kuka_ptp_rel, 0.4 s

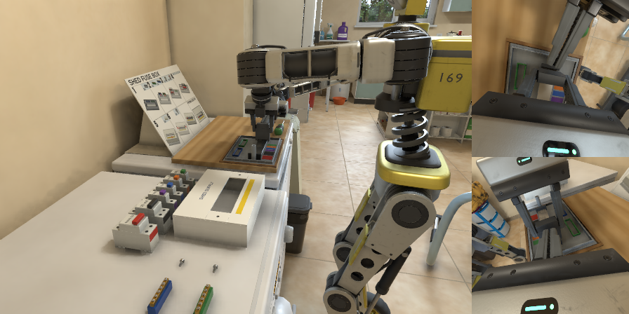R joints 47 54 -67 91 -41 52 -91, 438 -118 939, 3 93 -36, 100 -3 1, 3. L joints 85 10 -100 87 -93 61 -4, 433 -80 928, 5 -31 -95, -99 -16 0, 51. Torso joints 458. Base. Camera 100 948 1277, 36 -85 -39, -92 -39 -1

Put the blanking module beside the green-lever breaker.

R: GRIP(6.3)
L: PTP_REL {A1 2.47, A2 2.67, A3 1.53, A4 3.51, A5 1.72, A6 2.09, A7 0.46}
L: GRIP(41.0)
